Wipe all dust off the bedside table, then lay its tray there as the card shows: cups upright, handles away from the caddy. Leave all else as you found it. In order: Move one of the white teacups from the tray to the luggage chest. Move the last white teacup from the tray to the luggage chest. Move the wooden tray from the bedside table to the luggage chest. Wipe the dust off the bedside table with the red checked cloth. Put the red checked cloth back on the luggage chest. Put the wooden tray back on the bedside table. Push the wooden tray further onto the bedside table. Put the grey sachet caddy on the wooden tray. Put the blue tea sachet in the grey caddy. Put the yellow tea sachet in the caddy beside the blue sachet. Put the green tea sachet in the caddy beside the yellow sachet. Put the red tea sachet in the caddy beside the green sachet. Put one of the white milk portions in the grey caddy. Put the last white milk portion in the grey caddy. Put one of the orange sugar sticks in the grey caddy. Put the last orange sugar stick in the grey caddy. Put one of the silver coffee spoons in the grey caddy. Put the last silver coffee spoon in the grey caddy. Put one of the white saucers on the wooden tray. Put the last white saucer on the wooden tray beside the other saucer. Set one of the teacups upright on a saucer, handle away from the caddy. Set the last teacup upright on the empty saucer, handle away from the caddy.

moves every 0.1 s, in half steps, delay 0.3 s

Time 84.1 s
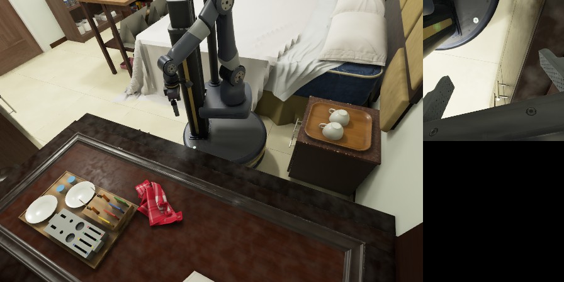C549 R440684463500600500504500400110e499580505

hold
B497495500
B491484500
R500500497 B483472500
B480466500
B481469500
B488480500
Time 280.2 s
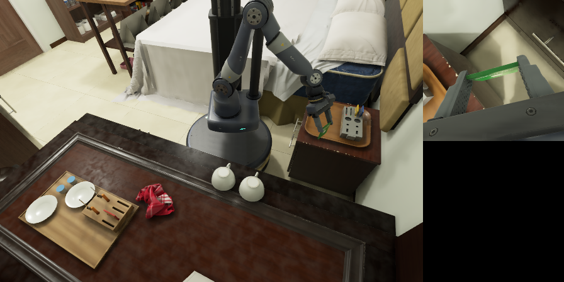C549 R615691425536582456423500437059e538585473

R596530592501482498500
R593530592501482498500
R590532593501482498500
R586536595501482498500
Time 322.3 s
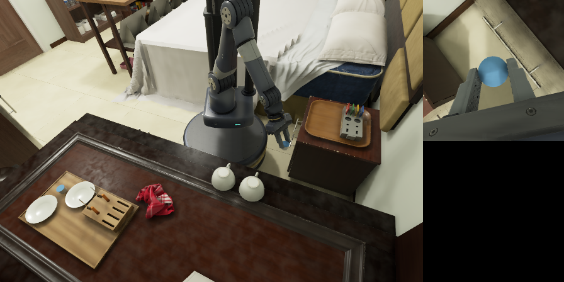C549 R570699409534587463426500433035e518583470

R625520556500488500500
R626522559498488499500
R623524559500488497500
R622524561501488498500
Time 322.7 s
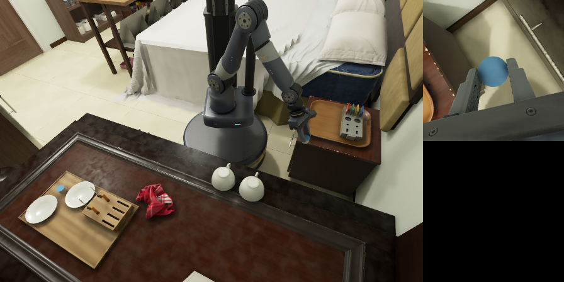C549 R597703420537587467433500426035e533588471

R618526566500488500500
R616526569500488500500
R612524571501488498500
R609524574501488498500
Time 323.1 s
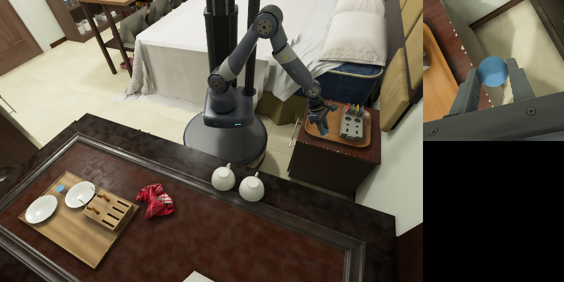C549 R620708432539587469439500421035e545594473

R607522578500488497500
R607524580498488499500
R606526582500488500500
R603528582501490498500
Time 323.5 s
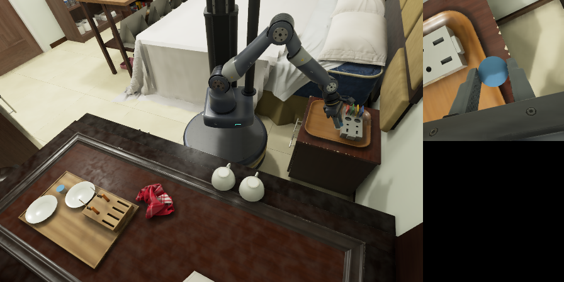C549 R644714448542587473446500416035e560605479

R600528583501490498500
R596530579500490497500
R579538564500490497500
R556542545
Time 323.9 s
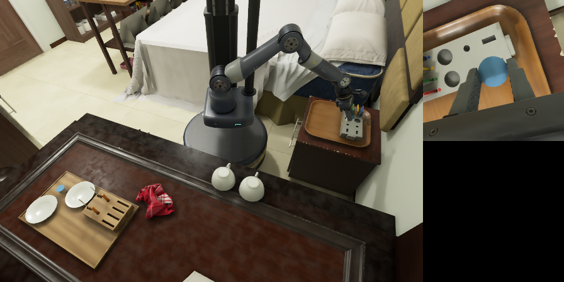C549 R667720466544587476453500412035e573619487

R530542523500496500500
R511536506
R501520498
R500506497
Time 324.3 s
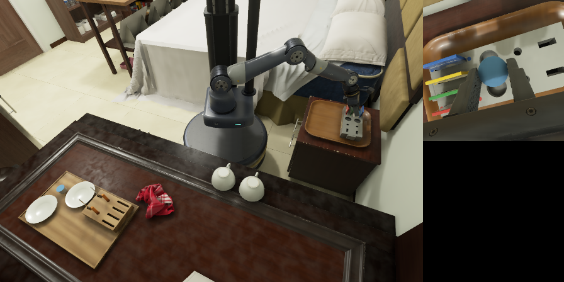C549 R684728481546586479458500409035e582638494

hold
hold
hold
hold
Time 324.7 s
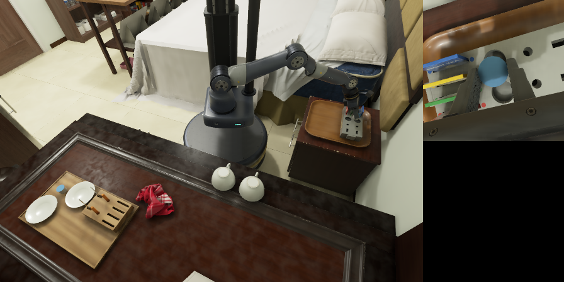C549 R686733482546587479459500409035e584643494

R497498500
R496498499
hold
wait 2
R505502496
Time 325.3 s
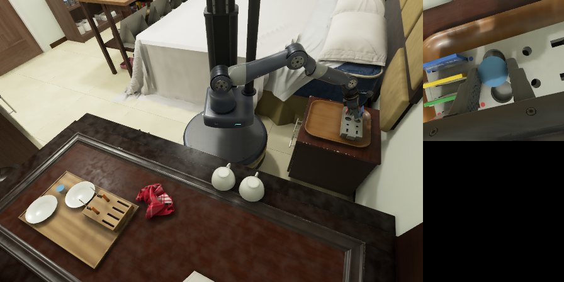C549 R685733482546587479459500409035e583643494

R512504494
R516506492
R516506492
R509504494
R502504497
